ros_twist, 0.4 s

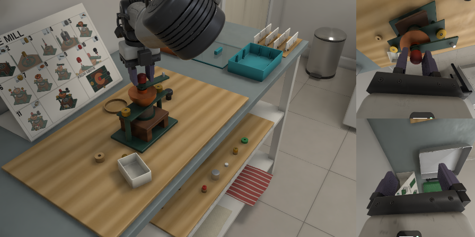R 583 -214 1226, 0 0 -100, 0 100 0, 94. L 185 5 1046, 0 0 -100, -84 54 0, 34. Base. Camera 829 525 1526, -68 -42 -60, -53 85 0

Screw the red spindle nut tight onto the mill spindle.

right_twist: {linear: {x: 0.000, y: 0.000, z: 0.000}, angular: {x: 0.00, y: 0.00, z: 0.00}}
right_gripper: {position: 0.094}
left_twist: {linear: {x: 0.000, y: -0.001, z: 0.005}, angular: {x: 0.00, y: 0.00, z: 1.82}}
left_gripper: {position: 0.034}
cmd_vel: {linear: {x: 0.000, y: 0.000}, angular: {z: 0.000}}
